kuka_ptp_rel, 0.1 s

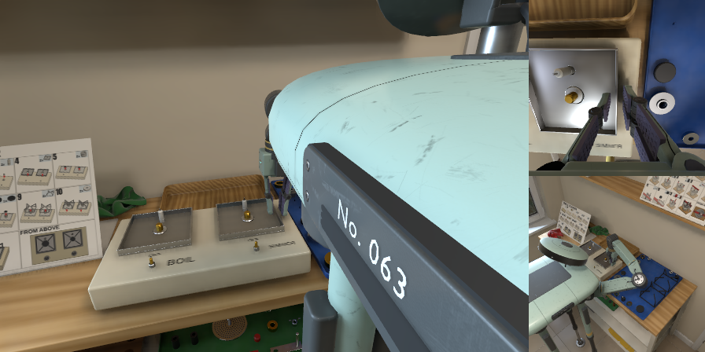R joints 48 104 -63 125 -62 100 81, 550 118 92, 0 5 -100, 5 -100 -5, 20. Torso joints 579. Base. Camera -74 233 443, 91 -13 -39, -15 -99 -4

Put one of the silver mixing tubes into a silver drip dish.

PTP_REL {A1 0.04, A2 1.11, A3 1.60, A4 -1.69, A5 1.56, A6 1.29, A7 -0.62}
GRIP(34.9)
